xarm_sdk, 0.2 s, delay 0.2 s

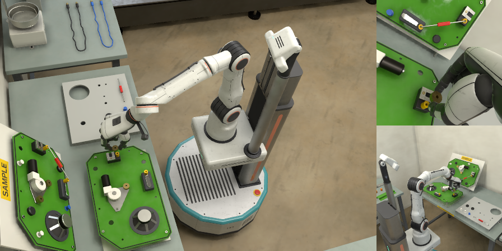R 609 133 115, 0 -2 -100, 99 -13 0, 9, tips 21 45 176, 22 88 178, 9 63 89, -15 60 80, -31 59 72. Base. Camera 689 1105 1601, -23 -55 -80, -96 26 9
arm.set_servo_cartesian([608.8, 132.8, 114.6, -179.9, 0.9, 82.3])
arm.set_gripper_position(54)
arm.move_thumb(20.7, 45.4, 175.9)
arm.move_index(21.8, 87.7, 177.7)
arm.move_middle(9.4, 63.3, 89.1)
arm.move_ring(-14.6, 60.2, 79.6)
arm.move_little(-31.3, 59.4, 71.9)
base.move(0.0, 0.0, 0.0)

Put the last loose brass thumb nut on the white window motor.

arm.set_servo_cartesian([623.7, 236.6, 113.8, -179.8, -0.1, 95.8])
arm.set_gripper_position(0)
arm.move_thumb(23.7, 59.4, 171.9)
arm.move_index(23.7, 74.5, 173.9)
arm.move_middle(9.4, 64.2, 89.1)
arm.move_ring(-14.9, 60.6, 79.4)
arm.move_little(-30.6, 59.3, 71.7)
